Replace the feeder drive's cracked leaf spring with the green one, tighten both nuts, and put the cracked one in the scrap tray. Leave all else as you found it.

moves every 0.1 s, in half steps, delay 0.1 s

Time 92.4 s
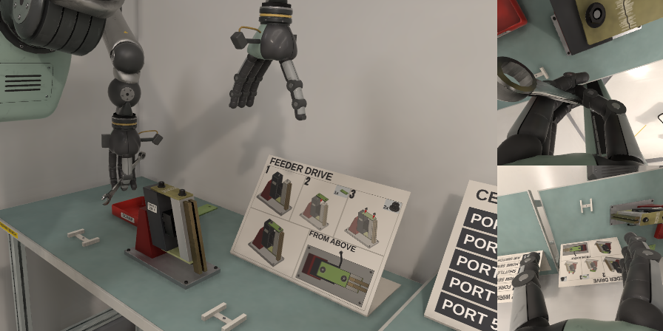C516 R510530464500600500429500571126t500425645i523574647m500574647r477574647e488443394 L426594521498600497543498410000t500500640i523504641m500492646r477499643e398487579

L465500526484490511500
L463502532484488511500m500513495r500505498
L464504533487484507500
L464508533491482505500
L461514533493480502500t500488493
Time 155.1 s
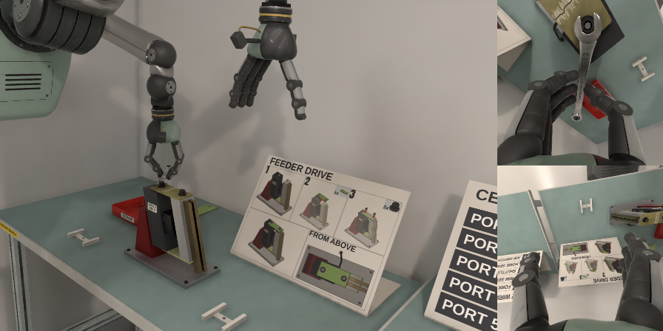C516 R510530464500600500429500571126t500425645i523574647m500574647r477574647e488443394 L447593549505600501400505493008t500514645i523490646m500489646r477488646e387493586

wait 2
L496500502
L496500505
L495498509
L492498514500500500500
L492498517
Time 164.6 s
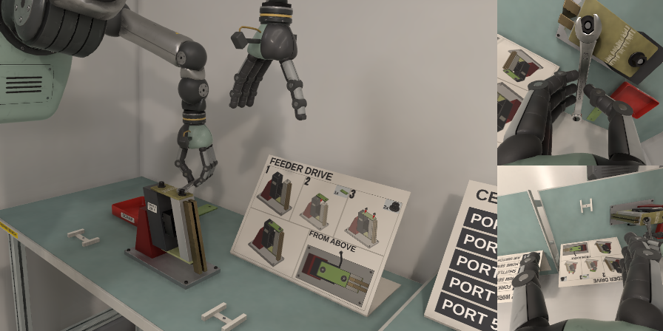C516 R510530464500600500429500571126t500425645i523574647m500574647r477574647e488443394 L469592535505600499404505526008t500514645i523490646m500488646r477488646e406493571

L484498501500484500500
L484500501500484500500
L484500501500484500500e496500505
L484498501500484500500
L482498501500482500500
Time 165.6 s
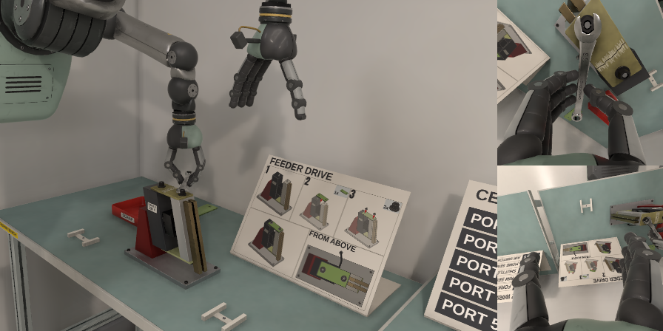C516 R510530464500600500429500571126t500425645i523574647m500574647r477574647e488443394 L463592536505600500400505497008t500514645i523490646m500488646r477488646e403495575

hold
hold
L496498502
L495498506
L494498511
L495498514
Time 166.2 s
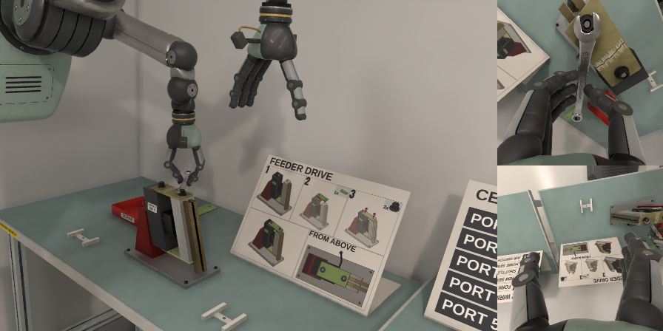C516 R510530464500600500429500571126t500425645i523574647m500574647r477574647e488443394 L463592537505600500400505497008t500514645i523489646m500488646r477488646e402495575

L497498500500500500500
L498500496
hold
hold
hold
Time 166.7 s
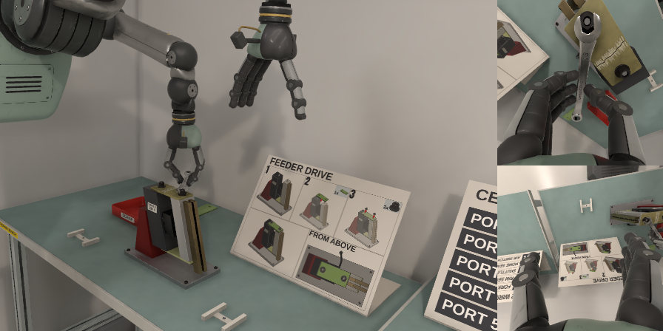C516 R510530464500600500429500570126t500425645i523574647m500574647r477574647e488443394 L463593537504600500400504496008t500514645i523490646m500488646r477488646e402495575

hold
L498498499500502500500
L501498498500506500500
L503498500500508500500
L502498501501506498500
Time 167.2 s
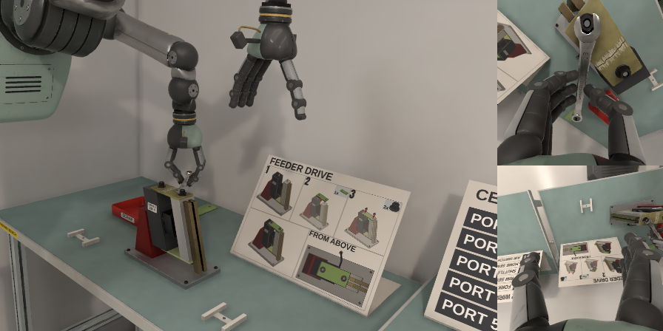C516 R510530464500600500429500571126t500425645i523574647m500574647r477574647e488443394 L463592537504600500400504499008t500514645i523490646m500488646r477488646e403495575

L498498506t500483493i500514494m500506498
L495498509
L494496511
L494498511
L495498509
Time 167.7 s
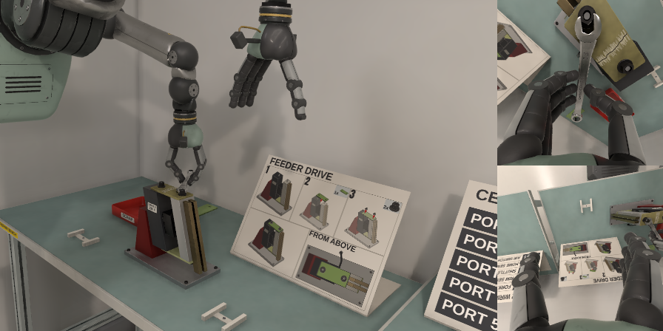C516 R510530464500600500429500571126t500425645i523574647m500574647r477574647e488443394 L463592539505600500400505501008t500514645i523490646m500488646r477488646e402495576

L495498509
L494496511
hold
hold
hold
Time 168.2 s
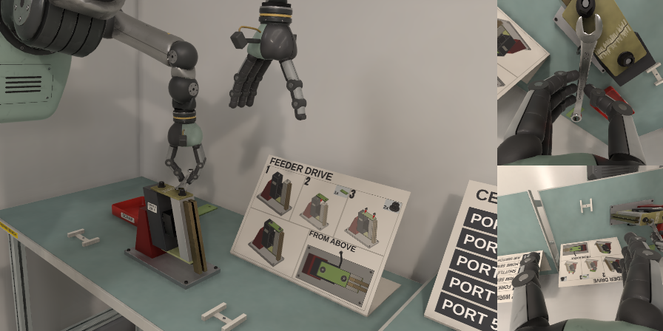C516 R510530464500600500429500571126t500425645i523574647m500574647r477574647e488443394 L463592541505600500400505501008t500515645i523490646m500488646r477488646e401495577

L496492505e501488498
Re502500504 L494484508
L488474516500498500500e491466505
L474468523499494502500
L464466533500490500500
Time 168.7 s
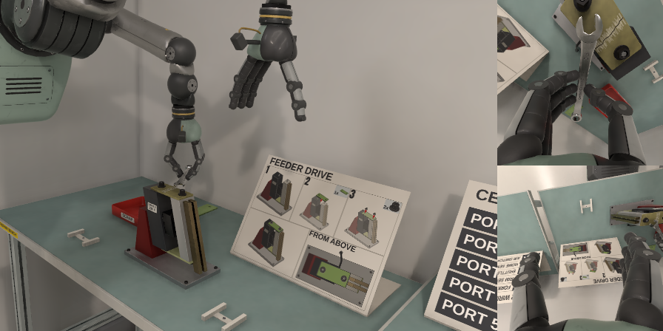C516 R510531464499600500429500570126t500425645i523574647m500574647r477574647e488444394 L462589543505600501400505500008t500515645i523490646m500489646r477488646e400491578

L449486536499488502500
L437496535500486500500e449494536
L429502526500486500500
L426502521500486500500
L421502517499484502500
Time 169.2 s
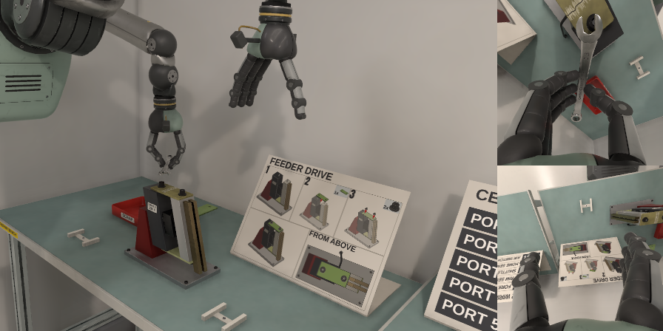C516 R510530464500600500429500571126t500425645i523574647m500574647r477574647e488443394 L446586552504600501401504488008t500515645i523490646m500489646r477488646e387487586

L421500517500484500500
L421504514500484500500e438502525
L423508511500482500500
L428510508499480502500
L429516506499478502500
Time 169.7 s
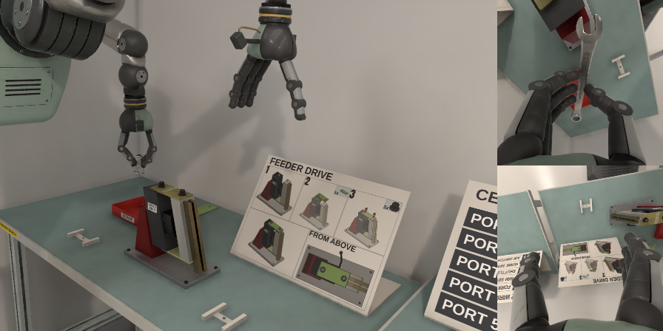C516 R510530464500600500429500570126t500425645i523574647m500574647r477574647e488444393 L426588555505600501404505472008t500515645i523490646m500489646r477488646e369488594

L432526506500478500500
L435536503500478500500
L433544498500476500500e458526508
Re504492505 L435552495500476500500
L439556493500476500500e459548504
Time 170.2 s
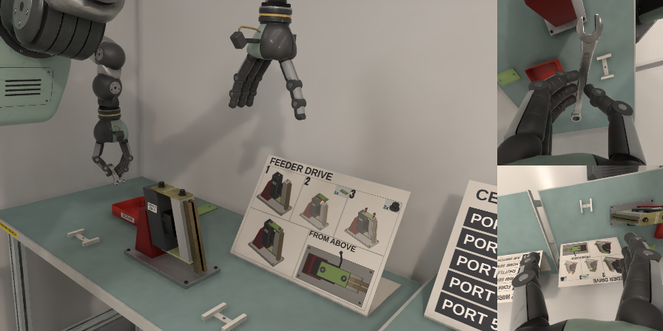C516 R510530464500600500429500571126t500425645i523574647m500574647r477574647e487444394 L408597556504600502412504452008t500515645i523490646m500489646r477488646e356494598

L445560493500478500500
L449562491500478500500
L457558490500478500500
L463558489500478500500
L469560488500480500500
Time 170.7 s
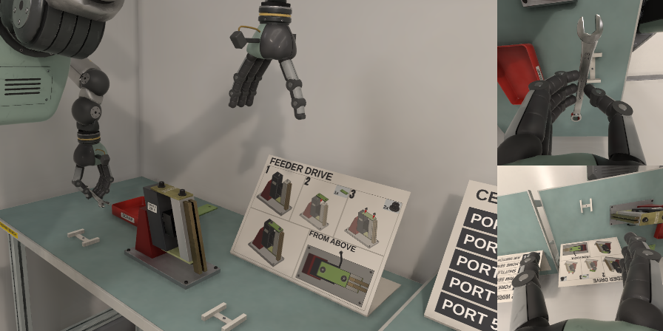C516 R510530464500600500429500571126t500425645i523574647m500574647r477574647e487444394 L395614554503600503425504434008t500515645i523491646m500489646r477488646e346507598

L470566489500482500500
L475570490501482498500
L478572493501482498500
L485562493500484500500
L491546495500488500500e485536486
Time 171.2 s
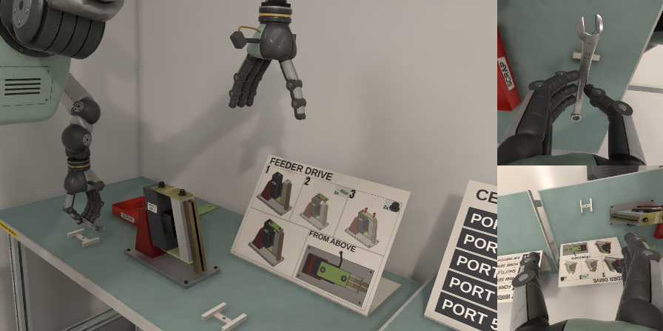C516 R510530464500600500429500571126t500425645i523574647m500574647r477574647e487444394 L388633552502600504437504422008t500515645i523491646m500489646r477488646e343520595

L498530496t500486493i500505499m500507497r500506498
L498520496500496497500t500490495i500500501m500508497e487522490
R498498499 L498498499500500500500t500505504i500492505m500501501r500495504e500500500
Lt500504504i500495504m500502501r500497504
Lt500503504i500496504m500503501r500498503
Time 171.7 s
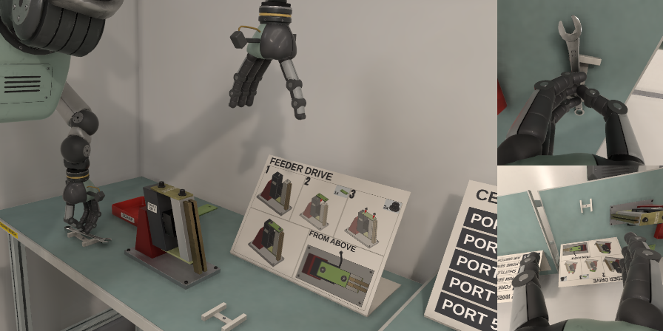C516 R510530464500600500429500571126t500425645i523574647m500574647r477574647e488443394 L388638551502600504440504420000t500504642i523498644m500490646r477495644e341526593

Lt500500502m500505500r500502501
Lm500506500
Lt500495498i500503499m500504498r500503499
L498496499500502500500t500502499i500496500m500497499r500496500
L500492500500506500500t500521502i500483502m500482501r500482502
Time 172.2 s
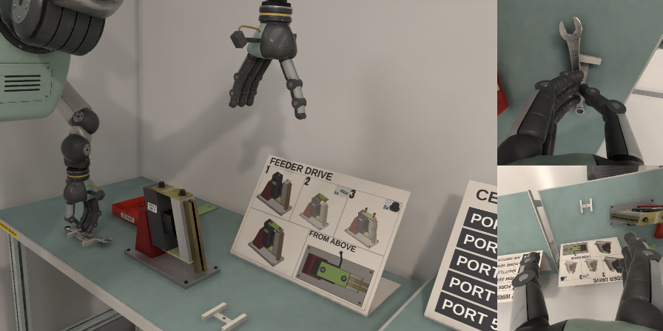C516 R510530464500600500429500571126t500425645i523574647m500574647r477574647e488443394 L388638551502600503440504420000t500506645i523497646m500492648r477496646e341525593

L500486500500512500500t500535501i500460501m500468500r500461501
L500482500499518502500t500538501i500465501m500464500
L500476500499526502500t500529498i500476499m500474498
L501468498499534502500t500518498i500484498r500485498
L500464497499536502500r500492499
